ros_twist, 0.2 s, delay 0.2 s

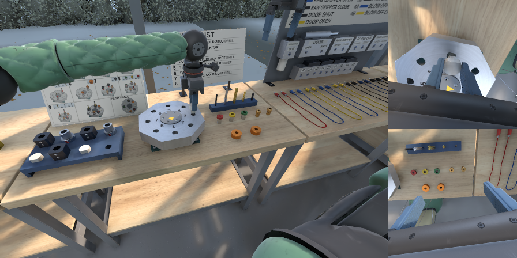R 602 -585 339, 0 0 -100, 0 -100 0, 110. L 621 -260 123, 0 0 -100, -98 19 0, 31. Base. Camera 137 -43 458, 69 -31 -66, -41 -91 0

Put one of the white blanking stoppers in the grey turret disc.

right_twist: {linear: {x: 0.000, y: 0.000, z: 0.000}, angular: {x: 0.00, y: 0.00, z: 0.00}}
right_gripper: {position: 0.110}
left_twist: {linear: {x: 0.000, y: 0.000, z: 0.000}, angular: {x: 0.00, y: 0.00, z: 0.00}}
left_gripper: {position: 0.000}
cmd_vel: {linear: {x: 0.000, y: 0.000}, angular: {z: 0.00}}
